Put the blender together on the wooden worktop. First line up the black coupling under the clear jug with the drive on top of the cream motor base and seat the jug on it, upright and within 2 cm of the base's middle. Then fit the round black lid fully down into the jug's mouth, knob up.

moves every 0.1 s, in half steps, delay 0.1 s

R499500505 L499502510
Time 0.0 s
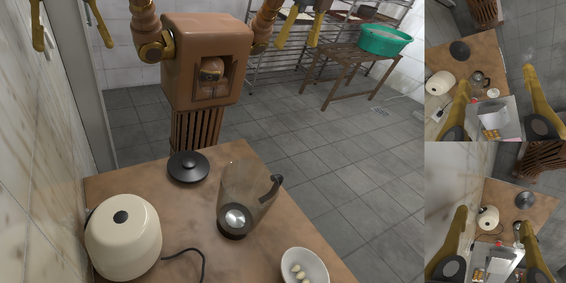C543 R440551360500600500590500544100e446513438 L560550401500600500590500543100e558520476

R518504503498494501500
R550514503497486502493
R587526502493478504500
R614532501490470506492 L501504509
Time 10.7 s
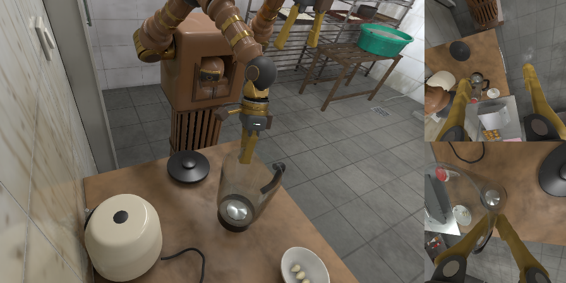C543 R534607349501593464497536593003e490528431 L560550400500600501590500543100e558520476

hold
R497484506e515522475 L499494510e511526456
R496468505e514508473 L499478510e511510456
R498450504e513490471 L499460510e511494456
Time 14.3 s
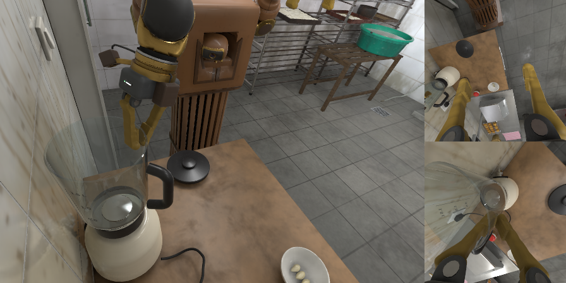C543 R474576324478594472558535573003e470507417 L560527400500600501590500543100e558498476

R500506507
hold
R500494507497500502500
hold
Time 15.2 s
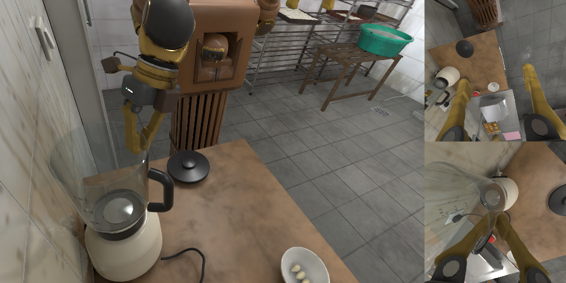C543 R474579324477593473558535573003e471508416 L560527400500600501590500543100e557498476

hold
R497496506
R497498506500500500539
R493494509
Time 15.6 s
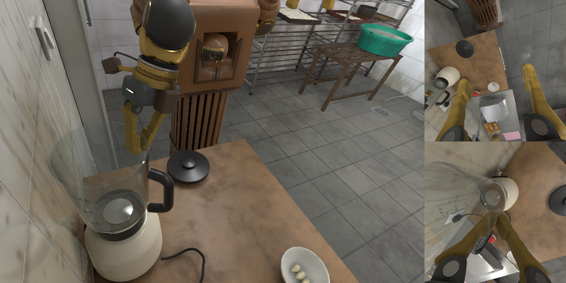C543 R474578324477593472558536573007e471508416 L560527400500600500590500543100e557498476

R496476514
R500448516
R511418526499500498500
R521402543500500493500
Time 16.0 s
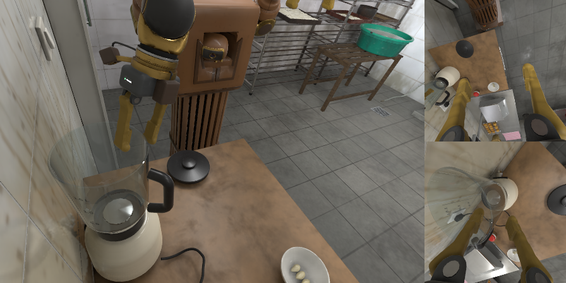C543 R474573325478593472558536573045e470506417 L560527400500600501590500543100e557498476

R532416567500498488500
R540454592500496484500
R544504606501496481505
R544548606501496478500
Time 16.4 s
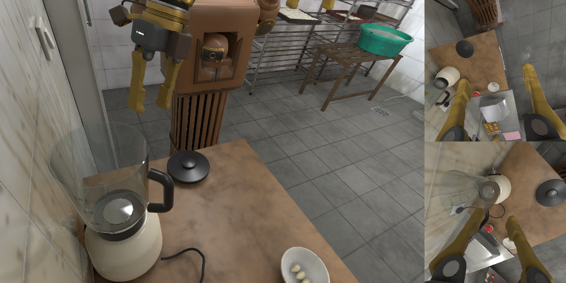C543 R481562339486595472560531574045e468496432 L560527400500600501590500543100e557498476

R539580598501496478512e508490518
R534600586503496477500
R529610578503496477508
R528614572502496476500
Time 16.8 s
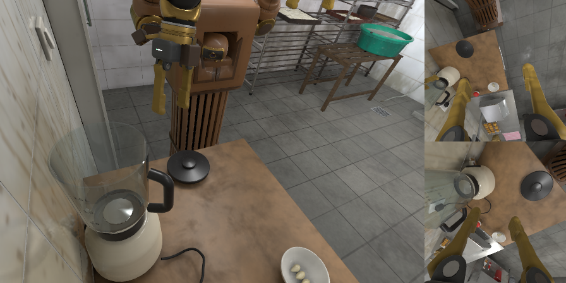C543 R488578354499596472561522576065e467491439 L560527400500600501590500543100e557498476

R526616568502496476508
R525616566500496477500
R525616566500494477500
R525616566500494477500
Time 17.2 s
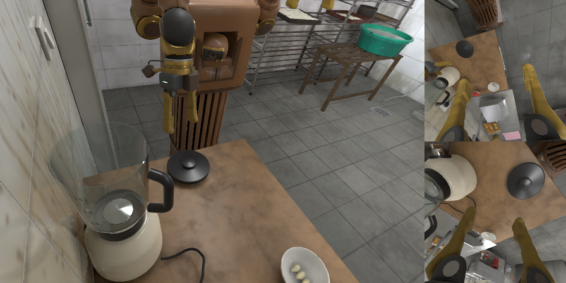C543 R493598365513595473562514578073e462492435 L560527400500600500590500543100e558498476

R527616565500496477500
R525618562501496478500
R521616555502496480505
R516614544501496481500
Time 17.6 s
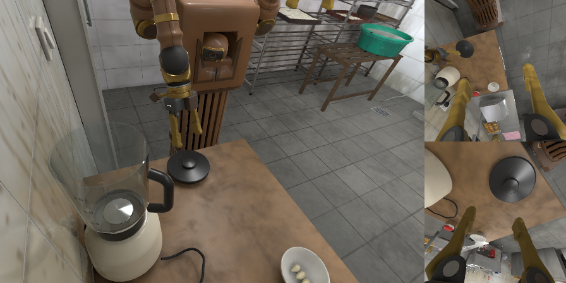C543 R497619375526593474561505579073e458500421 L560527400500600500590500543100e558498476

R512604532500498484500
R505592520498498489497
R502568511
R499538505
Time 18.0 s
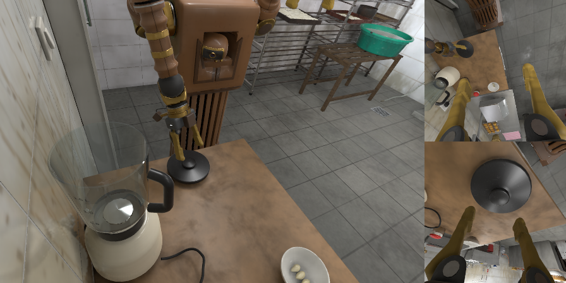C543 R499636379533591474560501580075e456514407 L560527400500600500590500543100e558498476

hold
hold
hold
hold
hold
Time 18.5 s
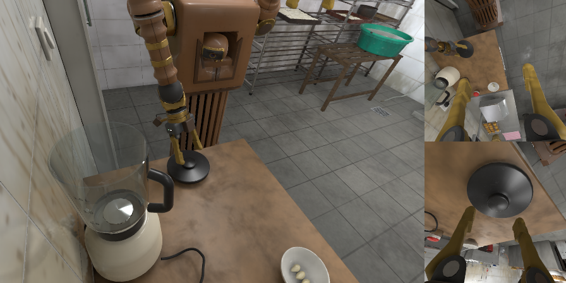C543 R499638379533591474560501580075e456515406 L560527400500600500590500543100e557498476

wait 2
R502520503501500497500
R505542504
R505554504
R502548503
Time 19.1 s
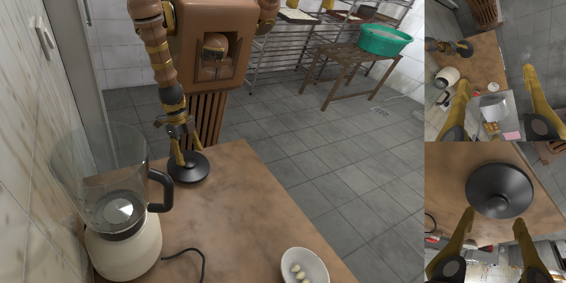C543 R499642379534591475560500580075e457520402 L560527401500600500590500543100e557498476

R499532503
R499518505
R498508504
hold
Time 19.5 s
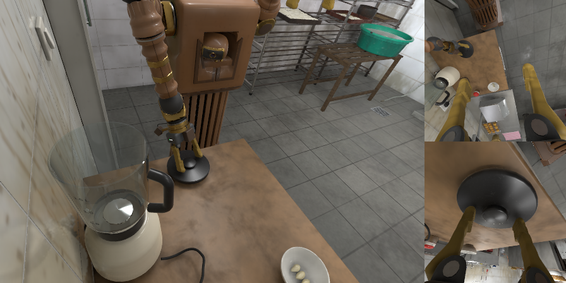C543 R500648379534591475560500580075e458524400 L560527400500600500590500543100e557498476

hold
R499498503500500500460
R499498503500500500460
R499498503500500500460
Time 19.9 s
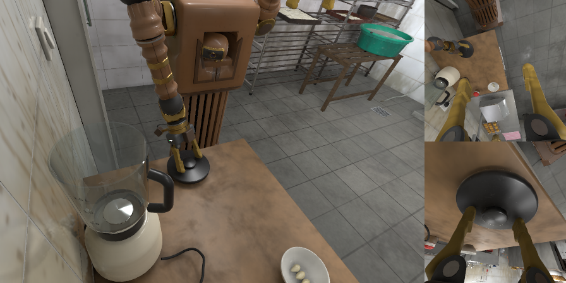C543 R500648379534591475560500580061e458525400 L560527400500600500590500543100e557498476

R498500504500500500460
R498496504500500500490
R498476504500500500490
R497452502500500500490
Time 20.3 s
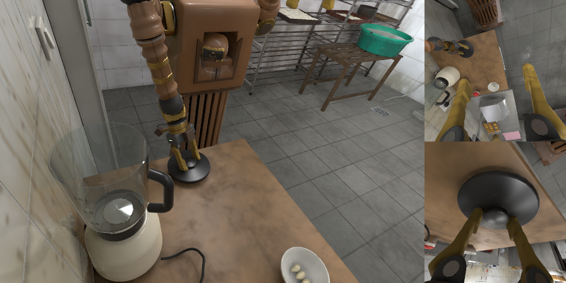C543 R500648379534591475560500580049e458524400 L560527400500600500590500543100e558498476

R498428501
R498420504
R499440503
hold
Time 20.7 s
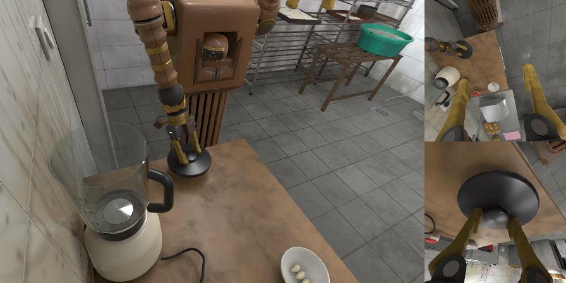C543 R500636379534590475560500580049e455513407 L560527400500600500590500543100e558498476

hold
hold
R498498504
R497492502
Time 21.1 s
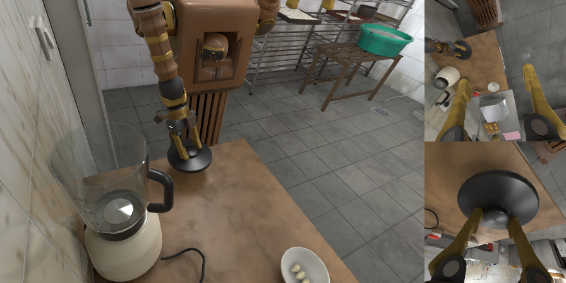C543 R500634379534591475560500580049e455513408 L560527400500600501590500543100e558498476

R491466493500508500500
R485436479500516500500
R480402465500526500500
R477384460500532500500
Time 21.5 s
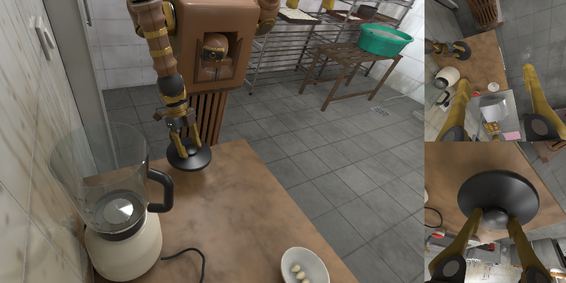C543 R498628376533591473564499577049e454506414 L560527400500600501590500543100e558498476

R474372455500536500500
R473370453498540501500
R473368453498542501500
R473368453498544501500
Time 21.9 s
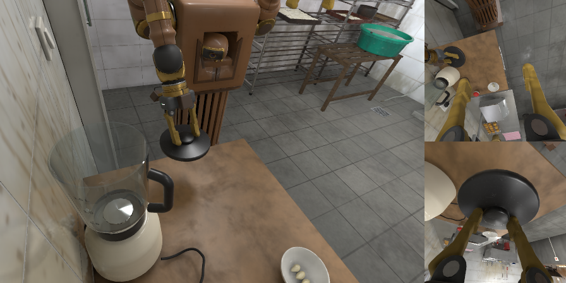C543 R494607368526591467579499561049e455493432 L560527400500600501590500543100e558498476

R471368454500544500500e572482560
R471368454500546500500e579492549
R473368453500546500500
R472370452498546501500
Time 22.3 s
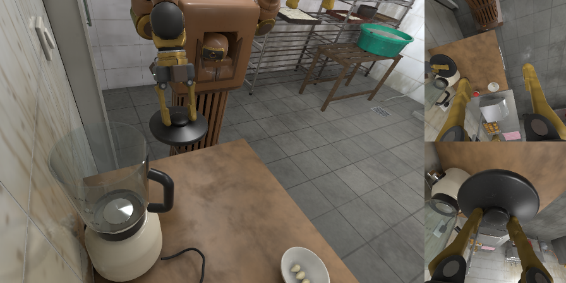C543 R489584360517591461593499537049e464488447 L560527400500600501590500543100e557498476

R469374447498546501500
R462382439500546500500
R454394425500544500500
R448410412501542502500
